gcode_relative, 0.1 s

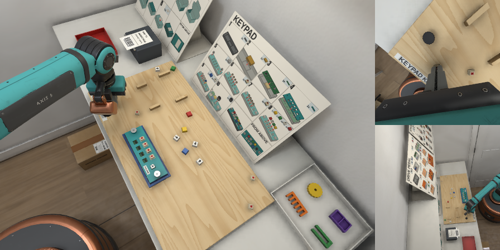R 615 332 44, 0 0 -100, 86 -51 0, 3. Camera 549 -165 721, 31 37 -87, 84 -54 7

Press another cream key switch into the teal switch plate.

G91 G1 X0.0 Y-2.2 Z9.1 A-0.1 B0.1 C1.0 S0.4
